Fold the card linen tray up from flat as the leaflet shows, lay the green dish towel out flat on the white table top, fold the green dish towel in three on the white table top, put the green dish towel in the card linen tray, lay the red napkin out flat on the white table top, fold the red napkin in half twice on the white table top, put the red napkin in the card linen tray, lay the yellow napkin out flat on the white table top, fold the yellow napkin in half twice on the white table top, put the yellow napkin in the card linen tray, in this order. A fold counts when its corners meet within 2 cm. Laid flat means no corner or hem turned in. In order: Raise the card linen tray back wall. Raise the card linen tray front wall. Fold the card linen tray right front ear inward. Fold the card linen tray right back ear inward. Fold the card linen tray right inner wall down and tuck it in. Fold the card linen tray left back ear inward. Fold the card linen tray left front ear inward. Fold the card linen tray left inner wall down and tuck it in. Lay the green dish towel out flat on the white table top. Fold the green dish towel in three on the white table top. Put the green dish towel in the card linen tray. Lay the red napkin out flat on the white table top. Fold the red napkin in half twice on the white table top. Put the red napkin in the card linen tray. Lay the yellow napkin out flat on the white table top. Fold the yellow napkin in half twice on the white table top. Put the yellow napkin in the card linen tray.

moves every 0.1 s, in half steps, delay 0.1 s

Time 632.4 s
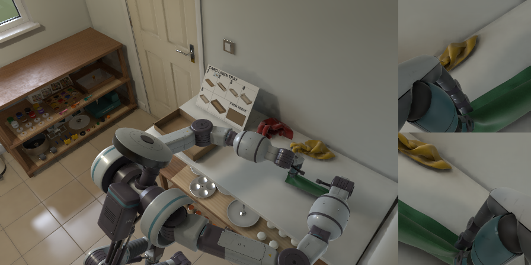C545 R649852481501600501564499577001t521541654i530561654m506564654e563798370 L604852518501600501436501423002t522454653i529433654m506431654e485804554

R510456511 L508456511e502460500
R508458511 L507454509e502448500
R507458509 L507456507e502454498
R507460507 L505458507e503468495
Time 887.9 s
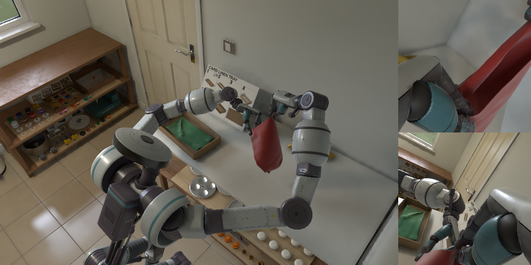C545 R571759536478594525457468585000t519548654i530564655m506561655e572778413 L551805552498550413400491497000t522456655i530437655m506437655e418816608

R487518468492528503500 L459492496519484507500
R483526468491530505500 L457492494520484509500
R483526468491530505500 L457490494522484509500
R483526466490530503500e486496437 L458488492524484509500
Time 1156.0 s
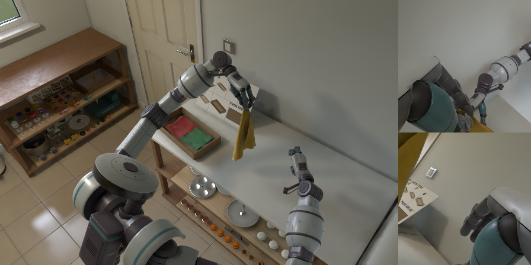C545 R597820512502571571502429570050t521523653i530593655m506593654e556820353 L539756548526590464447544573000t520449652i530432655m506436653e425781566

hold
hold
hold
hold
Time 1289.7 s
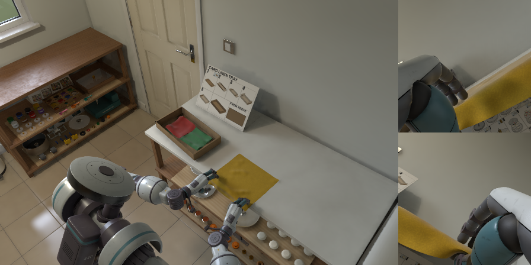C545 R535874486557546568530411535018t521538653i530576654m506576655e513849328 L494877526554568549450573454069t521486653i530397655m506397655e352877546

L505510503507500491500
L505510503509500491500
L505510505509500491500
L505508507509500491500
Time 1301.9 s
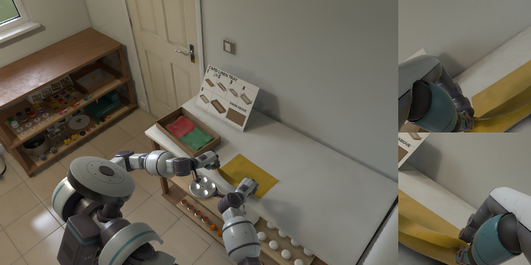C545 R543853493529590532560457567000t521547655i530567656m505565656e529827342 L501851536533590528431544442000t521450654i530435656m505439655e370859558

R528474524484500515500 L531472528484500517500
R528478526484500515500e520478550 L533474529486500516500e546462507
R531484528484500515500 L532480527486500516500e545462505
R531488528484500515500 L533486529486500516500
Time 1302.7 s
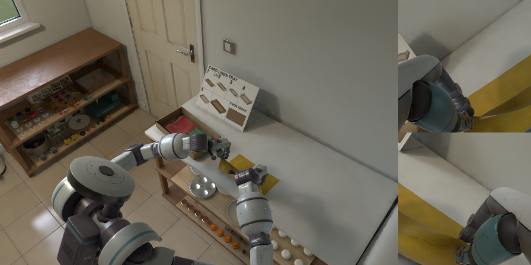C545 R554847503508599510566487574000t521547655i530567656m505565656e536821363 L514845547510599508424513436000t521450654i530435656m505439655e389847559

R531504528486500512500 L535506531488500514500
R531512528487500510500 L535514531490500512500
R529520532487500510500 L535522531490500512500e533482493
R529526530487500510500e502496554 L535532531490500512500e531484491
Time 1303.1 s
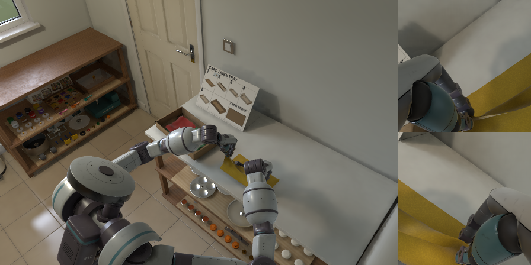C545 R560849508499600500566501575000t521547655i530567656m505565656e538820375 L521847553499600499424499435000t521450654i530435656m505439655e398842557

R529530528487500510500e501496548 L533532529490500512500
R528526524489500508500 L531532528491500509500
R523526521491500507500 L528530524493500507500
R523524519493502507500 L526528524493500507500
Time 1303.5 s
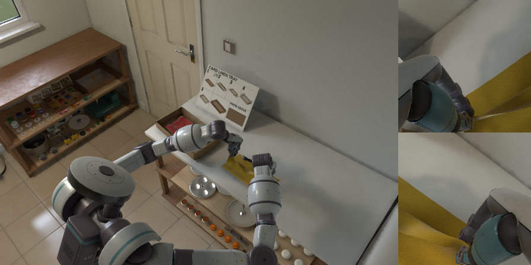C545 R566855513492599491566513574000t521547655i530567656m505565656e538820386 L527854558491599492424487436000t521450654i530435656m505439655e404839554

R521524519493500505500 L524526523495500507500
R521524519493500505500 L521526521495500507500
R521524519495500505500 L519528519495500505500
R521522517495500505500 L519526517495500505500
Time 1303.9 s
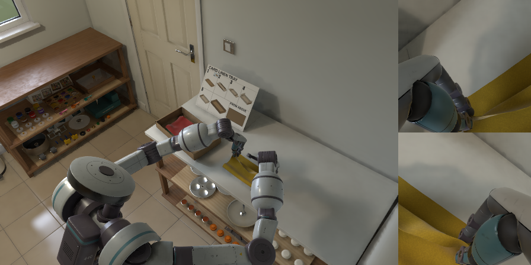C545 R570860517487598485565520573000t521547655i530567656m505565656e537820394 L532859563485598487425480437000t521450654i530435656m505439655e410837552

R519520517494500503500 L521524517497500505500
R517518518496500503500 L521520517499500504500
R510512511 L514514510
hold
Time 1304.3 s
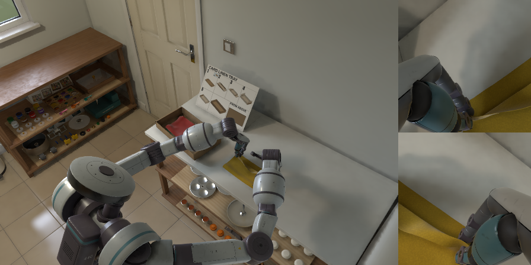C545 R574864521483597482564524572000t521547655i530567656m505565656e536821401 L536864566481597484426475438000t521450654i530435656m505439655e415835549

hold
L498498500
hold
hold
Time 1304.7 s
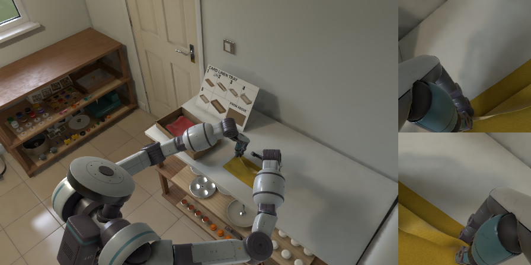C545 R574864521484597482565524573000t521547655i530567656m505565656e536821401 L536864566482597485426476438000t521450654i530435656m505439655e416835549

hold
R500502500
hold
hold
hold
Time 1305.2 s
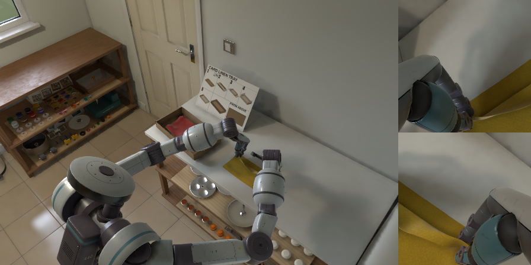C545 R574865521484597482565524573000t521547655i530567656m505565656e536821401 L536864566482597485426476437000t521450654i530435656m505439655e415836549

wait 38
L502500502
R502500500 L503500504
R502502500 L505500505
R502502502 L507502507
R502504502 L507502507
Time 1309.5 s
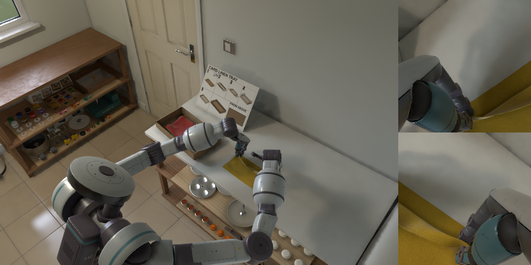C545 R574865521484597482565524573000t521547655i530567656m505565656e536821401 L536864567482597485426476438000t521450654i530435656m505439655e416835548

L507502505
L507502503
R500500500 L507504503
hold
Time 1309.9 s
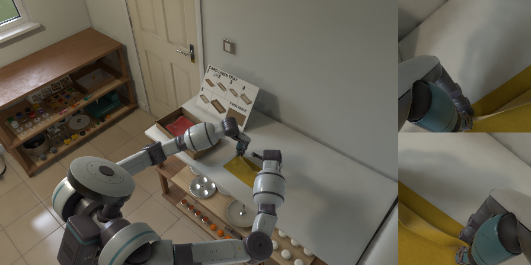C545 R574865521484597482565524573000t521547655i530567656m505565656e536822401 L538865568482597485426476438000t521450654i530435656m505439655e417834548

hold
hold
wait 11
L502500500
R500500502502500498500t501513496i500491497m501495497 L504500499502500498500t501490497i500509497m501501499
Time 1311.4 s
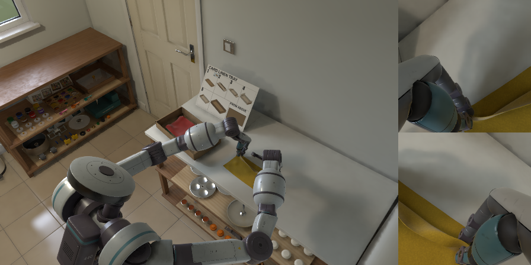C545 R574865521484597482565524573000t521547655i530567656m505565656e536822401 L538865568482597485426476437000t521450654i530435656m505439655e418834547

R503502504503500495500t500505497i500498498m501500498 L506502497503500495500t501497498i500502498m500497499
R505502505505500495500t500504499i500498499m500500499 L506502497503500495500t501498499i500502499m500497500
R505502507505500495500t500501499i499502499m500503499 L508502499505500495500t501502500i500496500m500494500
R507502507505500495500t500501499i499501499 L509500503505500493500t501500500i500499499m500496500
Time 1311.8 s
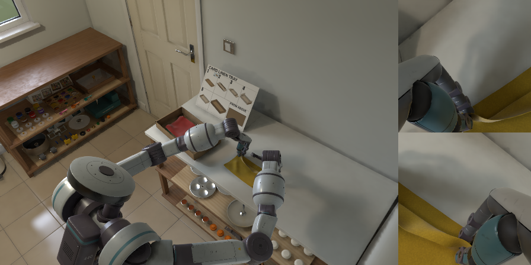C545 R575866522486598484565521573000t521547654i530567655m506566655e536822401 L539865568484598486425479437000t521450653i530434655m506436654e417835547

R507502509509500493500t500498498i499504498m500506499e502502486 L507502503508500489500t501504500i499496498m500495500
R510502511515500490500t500499499i500501499m500502500e503504477 L505500503512500486500t500501500i499499499m500499500e476514512
R512500510516500485500t500496500i500504500m500503500 L505500503514500484500t500504500i500496500m500497500
R514500510516500485500t500496501m500503501 L505498505514500484500t500502500i500498501
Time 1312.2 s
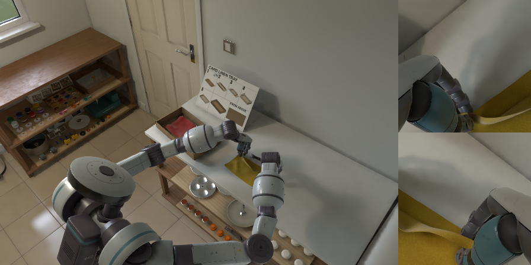C545 R577866524491599491566513574003t521547652i529570654m506571654e536823398 L541866569491599492424488436002t521453653i529431654m506431654e414837549

R512502512516500487500t500493501i500506501m500506500 L505504505512500484500t500505499i500495500m500495500
R512500514516500487500t500497500i500502500m500502500 L505502505512500486500t500501500i500499500m500498500
R512500512514502488500t500496500i500504500m500504500 L503502506510498486500t500504500i500497500m500496500
R510500511512500488500t500499500i500501500m500501500 L505500503510500488500t500502500m500498500
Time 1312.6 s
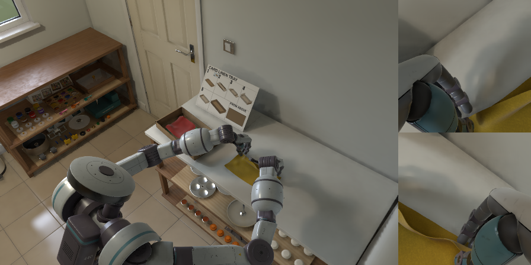C545 R580866527501600502566498575013t521541653i529575654m506575654e536825395 L542866571502600502424502436009t521456653i530427654m506427654e409841550

R507498509511500490500t500496500i500505500m500504500 L505500503508500489500t500505500i500495500m500495500
R507498507509500493500t500493500i500507500m500506500 L502498502509500491500t500508500i500492500m500493500
R503500504505500495500t500491500i500509500m500509500 L500500502t500510500i500490500m500490500
L500500500502500498500t500508500i500492500m500492500
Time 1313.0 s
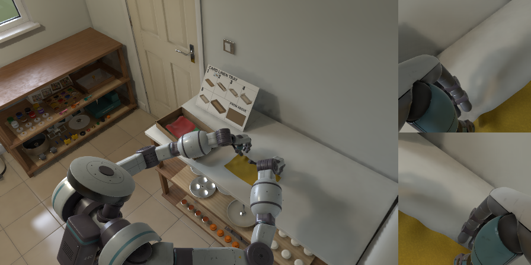C545 R582865529508599509566488574021t521537653i529579654m506579654e536828392 L543865571510599508424513436018t521461653i530422654m506422654e406844551

hold
hold
hold
hold
R498490500500496502500t500498500i500501500m500501500 L500488500t500502500i500499500m500499500
